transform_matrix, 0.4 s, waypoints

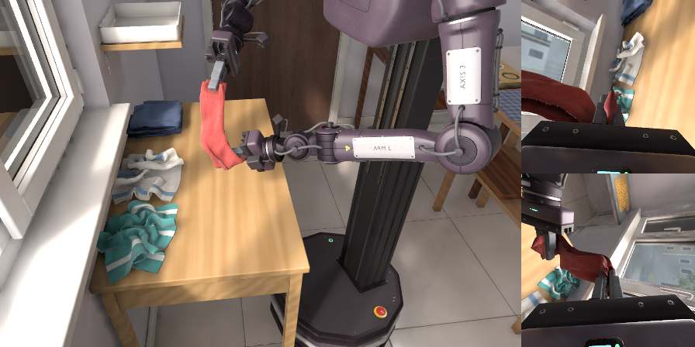R 426 -60 1154, 53 70 -48, 29 38 88, 4. L 416 -35 965, 73 -58 -37, -47 -2 -88, 4. Base. Camera 633 753 1577, -29 -72 -64, -93 37 0
right matrix: -0.796 0.290 0.531 0.426 0.605 0.380 0.699 -0.060 0.001 0.878 -0.478 1.154; gripper: 0.004
left matrix: -0.501 -0.467 0.729 0.416 -0.818 -0.021 -0.575 -0.035 0.284 -0.884 -0.372 0.965; gripper: 0.004
base: 0.000 0.000 0.000

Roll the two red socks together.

right matrix: -0.796 0.308 0.521 0.433 0.605 0.402 0.687 -0.058 0.002 0.862 -0.506 1.149; gripper: 0.000
left matrix: -0.615 -0.332 0.716 0.415 -0.789 0.242 -0.565 -0.034 0.014 -0.912 -0.411 0.953; gripper: 0.003
